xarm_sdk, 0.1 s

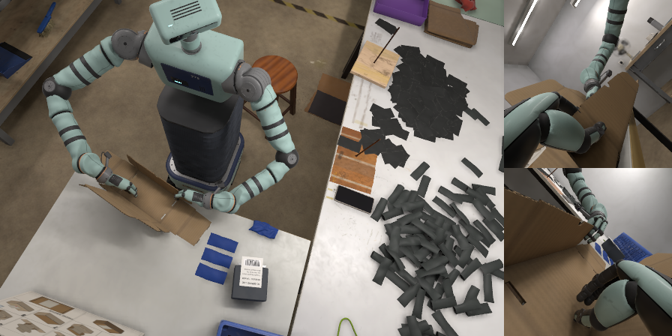R 513 -92 769, 5 29 -96, 13 95 29, 11, tips 8 27 104, 18 47 105, 3 54 108. L 480 94 791, 12 -67 -73, -15 72 -68, 0, tips 28 -40 100, 16 -40 101, 4 -45 102. Base. Camera 819 378 1992, -42 -4 -91, -30 95 10
right.set_servo_cartesian([513.4, -91.6, 769.1, 162.9, 0.8, 172.0])
right.set_gripper_position(119)
right.move_thumb(8.4, 26.7, 104.4)
right.move_index(17.7, 47.1, 105.4)
right.move_middle(3.2, 54.1, 108.3)
left.set_servo_cartesian([479.7, 94.3, 790.9, -137.2, -0.9, -169.2])
left.set_gripper_position(0)
left.move_thumb(27.9, -40.1, 99.5)
left.move_index(16.2, -40.4, 101.1)
left.move_middle(3.7, -45.0, 102.4)
base.move(0.0, 0.0, 0.0)

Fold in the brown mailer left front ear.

right.set_servo_cartesian([513.9, -92.7, 760.1, 162.8, 0.3, 172.1])
right.set_gripper_position(331)
right.move_thumb(10.7, 3.4, 106.4)
right.move_index(17.3, 46.6, 104.8)
right.move_middle(3.2, 47.7, 105.7)
left.set_servo_cartesian([480.1, 77.4, 790.6, -137.6, -0.7, -168.8])
left.move_thumb(14.3, -38.7, 101.1)
left.move_index(17.2, -46.2, 103.7)
left.move_middle(3.7, -48.1, 104.0)
